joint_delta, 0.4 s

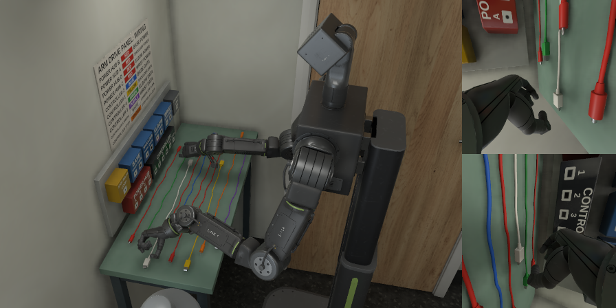R joints 18 13 -19 80 -21 -49 -12, 612 -268 895, 31 -66 -68, 91 43 0, 15, tips 14 20 91, 14 59 92, 5 36 62, -8 34 56, -18 32 50. L joints 9 14 -19 92 -30 -60 -2, 550 277 894, 19 71 -68, -97 26 0, 15, tips 14 -20 91, 14 -59 92, 5 -36 62, -8 -34 56, -18 -32 50. Torso joints 855. Base. Camera 19 1047 1975, 24 -76 -60, -95 -30 0

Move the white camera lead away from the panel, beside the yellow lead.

R497486501432461562539501t500500500i499500500m500500499r500500500l500500500 L499485493432460551548501t500500500i499500500m500500499r500499500l500500500 B500500500
